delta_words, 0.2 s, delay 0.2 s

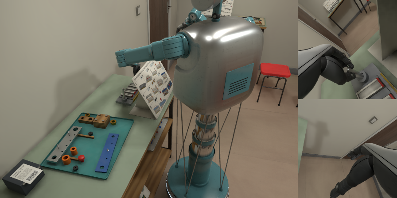R 220 567 1585, 0 100 0, -50 0 87, 96, tips 15 -12 123, 21 106 124, 4 106 125. L -117 790 1470, -3 100 2, -35 1 -94, 12, tips 16 -31 124, 24 -56 125, 6 -60 126. Base. Camera 898, -2 57 82, 100 3 0

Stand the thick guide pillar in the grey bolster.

R right 0 L up 1 open 6t500504500i500497500m500496500
